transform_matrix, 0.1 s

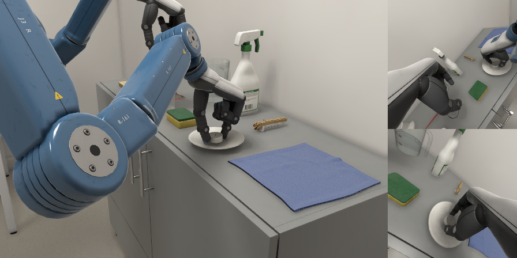R 615 -189 32, -1 0 -100, 100 5 -1, 18, tips 21 39 177, 21 92 179, 9 64 89, -14 61 79, -31 59 72. L 593 65 219, 1 0 -100, -93 36 -1, 33, tips 21 -29 177, 22 -104 178, 9 -62 105, -14 -57 94, -30 -55 85. Camera 133 -970 412, 44 82 -37, 88 -47 0
right matrix: -0.045 0.999 -0.012 0.615 0.999 0.045 -0.003 -0.189 -0.002 -0.013 -1.000 0.032; gripper: 0.018; thumb: 0.021 0.039 0.177; index: 0.021 0.092 0.179; middle: 0.009 0.064 0.089; ring: -0.014 0.061 0.079; little: -0.031 0.059 0.072
left matrix: -0.358 -0.933 0.009 0.593 -0.934 0.358 -0.004 0.065 0.001 -0.010 -1.000 0.219; gripper: 0.033; thumb: 0.021 -0.029 0.177; index: 0.022 -0.104 0.178; middle: 0.009 -0.062 0.105; ring: -0.014 -0.057 0.094; little: -0.030 -0.055 0.085

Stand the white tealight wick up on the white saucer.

right matrix: -0.045 0.999 -0.012 0.616 0.999 0.045 -0.003 -0.189 -0.003 -0.012 -1.000 0.030; gripper: 0.003; thumb: 0.022 0.053 0.174; index: 0.023 0.077 0.175; ring: -0.014 0.062 0.079; little: -0.030 0.059 0.072
left matrix: -0.358 -0.934 0.009 0.593 -0.934 0.358 -0.004 0.065 0.000 -0.010 -1.000 0.219; thumb: 0.021 -0.029 0.176; index: 0.021 -0.104 0.178; little: -0.029 -0.055 0.085
